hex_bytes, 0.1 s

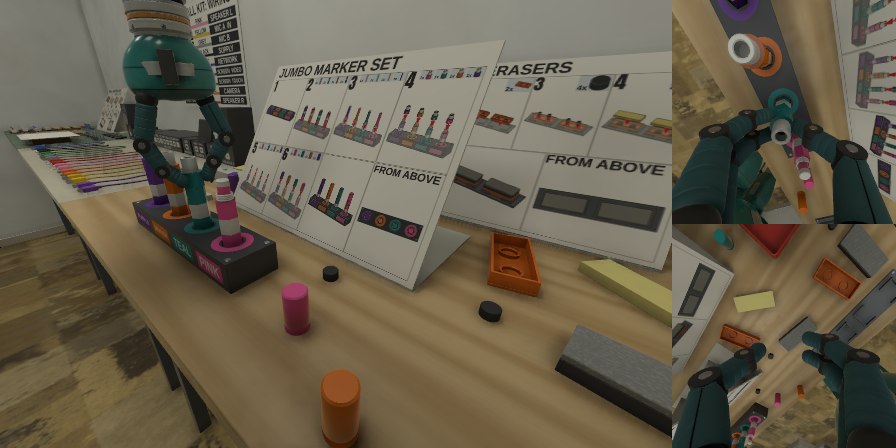R 313 -36 167, 1 100 0, 2 0 -100, 39, tips 0 -29 145, 12 28 146, -12 28 146. L -187 88 355, 0 100 0, 90 0 43, 16, tips 0 17 144, 12 -18 146, -12 -15 146. Base. Head 40 25. Camera 205, 0 42 91, 100 0 0

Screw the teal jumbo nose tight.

800800800800800800AFF8008008008008008008008008007F87FA7FC7FC7FFA40FE18008008008008168058008117FF800800800800800
